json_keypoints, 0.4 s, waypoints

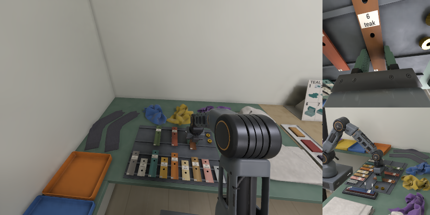R 520 39 26, 13 1 -99, 3 -100 0, 40. Base. Camera 27 176 628, 80 9 -60, 11 -99 0
{"arm": {"points": [504.5, 38.6, 144.8, 519.3, 69.1, 25.9, 521.0, 9.5, 25.8]}, "base": [0.0, 0.0, 0.000]}

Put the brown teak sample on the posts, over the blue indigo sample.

{"arm": {"points": [504.6, 38.6, 144.7, 519.5, 64.2, 25.8, 520.9, 14.5, 25.7]}}
